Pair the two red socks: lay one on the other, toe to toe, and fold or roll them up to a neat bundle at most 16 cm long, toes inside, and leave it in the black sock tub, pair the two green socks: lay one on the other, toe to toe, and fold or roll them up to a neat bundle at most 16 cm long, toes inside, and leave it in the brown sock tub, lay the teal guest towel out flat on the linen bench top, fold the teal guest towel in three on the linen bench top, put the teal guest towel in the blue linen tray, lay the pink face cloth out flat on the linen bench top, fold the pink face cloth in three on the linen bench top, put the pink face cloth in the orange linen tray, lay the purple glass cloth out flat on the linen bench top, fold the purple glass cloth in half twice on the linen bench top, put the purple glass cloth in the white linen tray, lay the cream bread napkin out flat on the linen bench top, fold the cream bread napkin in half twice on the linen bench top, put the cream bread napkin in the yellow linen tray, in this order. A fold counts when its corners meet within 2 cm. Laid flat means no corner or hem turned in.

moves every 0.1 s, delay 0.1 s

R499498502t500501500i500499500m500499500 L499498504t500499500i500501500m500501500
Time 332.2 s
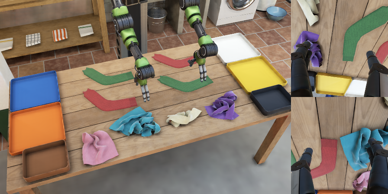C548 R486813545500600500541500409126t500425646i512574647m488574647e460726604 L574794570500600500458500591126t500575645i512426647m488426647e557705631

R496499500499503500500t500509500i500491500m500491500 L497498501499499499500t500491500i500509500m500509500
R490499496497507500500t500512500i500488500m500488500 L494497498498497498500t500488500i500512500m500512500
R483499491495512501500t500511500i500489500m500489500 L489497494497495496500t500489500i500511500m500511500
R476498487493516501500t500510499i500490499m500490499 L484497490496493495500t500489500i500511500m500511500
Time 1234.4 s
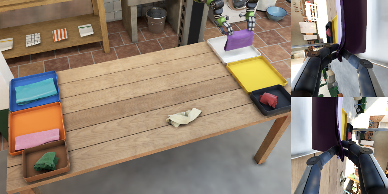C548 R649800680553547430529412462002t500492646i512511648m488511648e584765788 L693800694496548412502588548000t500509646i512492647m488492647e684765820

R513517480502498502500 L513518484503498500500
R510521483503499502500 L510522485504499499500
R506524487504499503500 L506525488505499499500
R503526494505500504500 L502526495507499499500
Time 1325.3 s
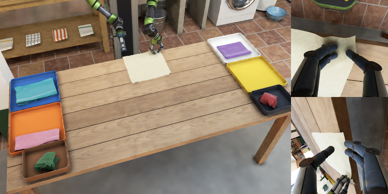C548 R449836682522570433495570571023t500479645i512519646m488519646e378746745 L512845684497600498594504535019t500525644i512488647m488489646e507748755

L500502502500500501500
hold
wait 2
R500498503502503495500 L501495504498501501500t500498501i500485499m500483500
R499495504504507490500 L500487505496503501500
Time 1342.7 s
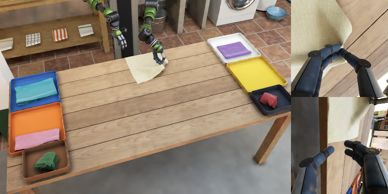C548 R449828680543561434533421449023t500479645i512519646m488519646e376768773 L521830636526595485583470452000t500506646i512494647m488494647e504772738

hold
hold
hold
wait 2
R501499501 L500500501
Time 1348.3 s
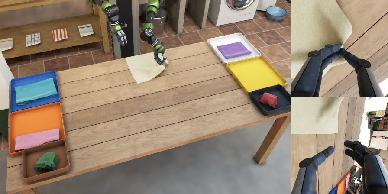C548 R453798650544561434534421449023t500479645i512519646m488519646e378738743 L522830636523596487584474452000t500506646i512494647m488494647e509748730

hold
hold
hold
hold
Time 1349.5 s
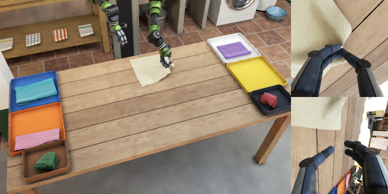C548 R452798650544561434534421449023t500479645i512519646m488519646e379738743 L533830626518598488583479448000t500506646i512494647m488494647e511746723

L538499479
L538499482499499500500
L539498485499497500500
L540498487500495500500
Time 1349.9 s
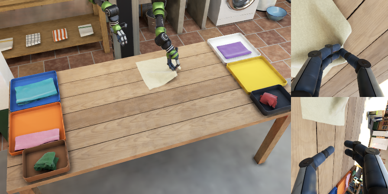C548 R452798650544561434534421449023t500479645i512519646m488519646e379738743 L546830619517598488583479448000t500506646i512494647m488494647e514744714

L542499491500494499500
L542499495500493499500
L542499502500491500500
L541499509500489500500
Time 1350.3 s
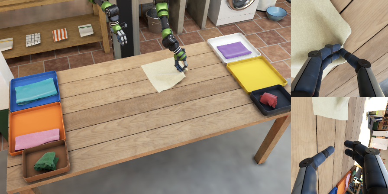C548 R453798650544561434534421449023t500479645i512519646m488519646e378738743 L559830616518598490586479454000t500506646i512494647m488494647e519741707

L539500516500487500500
L538499520499485499500
L537499523500484499500
L535499525500483500500
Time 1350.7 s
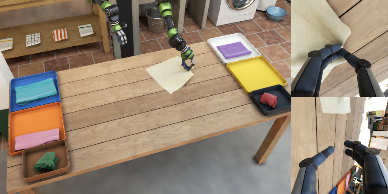C548 R453798650544561434534421449023t500479645i512519646m488519646e378738743 L572830621520598492592479467000t500507646i512494647m488494647e523740705

L532499528500482500500
L528499532500482500500
L522499536500482500500
L518499539500481500500
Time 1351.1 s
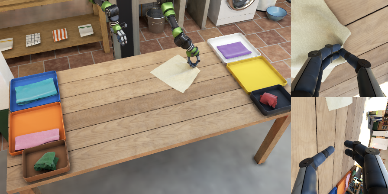C548 R453798650544561434534421449023t500479645i512519646m488519646e378738743 L582830630520598496597479485000t500507646i512494647m488494647e526740707

L515499541500481500500
L512499541500481500500
L508499540500481499500
L504500537501483500500
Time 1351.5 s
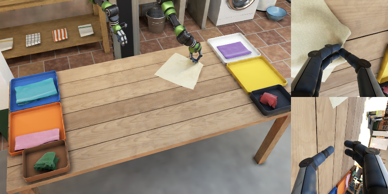C548 R453798650544561434534421449023t500479645i512519646m488519646e378738743 L587830643520598500598480506000t500507646i512494647m488494647e526742713

L502500531501486500500
L501499523501489500500
L499499515
L499499508
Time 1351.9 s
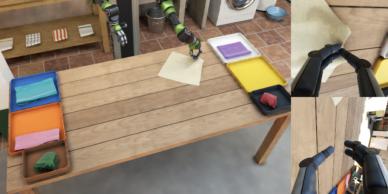C548 R453798650544561434534421449023t500479645i512519646m488519646e378738743 L587830652520598504596479521000t500507646i512494647m488494647e525744718

hold
hold
hold
L501500505500496500500
L502500511499492500500
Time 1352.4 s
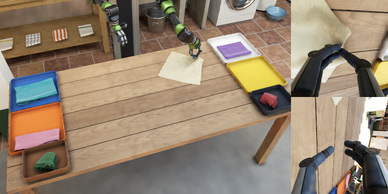C548 R453798650544561434534421449023t500479645i512519646m488519646e379738743 L587830654520598505595479522000t500507646i512494647m488494647e524745719

L502500518499486501500
L501499525499482502500
L500499530499479502500
L498499534499478502500
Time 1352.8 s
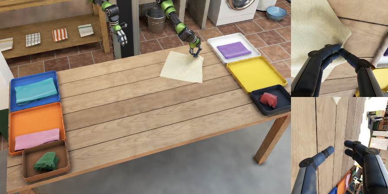C548 R453798650544561434534421449023t500479645i512519646m488519646e378738743 L588830659518598506591481537000t500506646i512494647m488494647e525745719

L497500537499478502500
L496500538499478502500
L495500541499478503500
L493500542498478503500
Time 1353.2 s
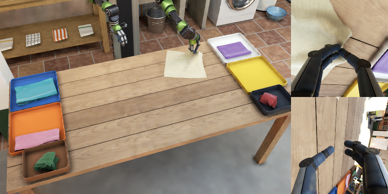C548 R453798650544561434534421449023t500479645i512519646m488519646e378738743 L587830671514599509580483558000t500506646i512494647m488494647e524746724

L491500543498479503500
L487500544497479503500
L485500544497480503500
L484500543497480503500
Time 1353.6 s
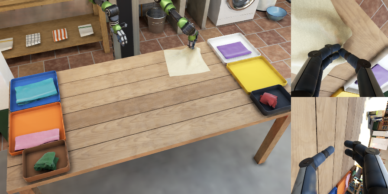C548 R453798650544561434534421449023t500479645i512519646m488519646e379738743 L583830684509599508564488576000t500506646i512494647m488494647e521748731

L483499542497480503500
L482499541497480503500
L480499541497481502500
L478500540497482502500
